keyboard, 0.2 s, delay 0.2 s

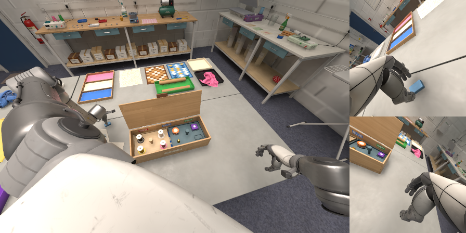R 426 578 168, -1 100 -7, 1 7 100, 51, tips 13 17 134, 25 85 135, 6 85 135, -11 43 71. L -562 773 541, -11 99 -11, 62 -2 -78, 42, tips 14 -22 134, 25 -80 136, 7 -80 135, -11 -43 71. Base. Head 30 53. Camera 827, 0 80 60, 100 0 0

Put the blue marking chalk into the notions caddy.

R> x1 L> d1 f1
